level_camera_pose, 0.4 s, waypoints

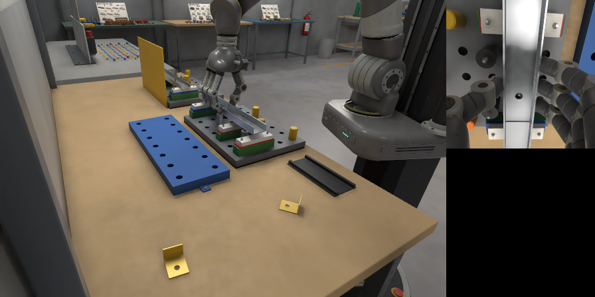R 11 310 863, -2 100 -6, -86 -5 -50, 38, tips 0 -32 175, 30 30 178, 0 30 178, -30 30 178. Base. Camera 1282, 1 48 87, 100 -3 0
R503577466498600494414495450038t500500500i500500500m500500500r500500500 B500500500

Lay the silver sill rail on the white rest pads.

R503579466498600494414495450023t500520494i500488496m500490497r500489498
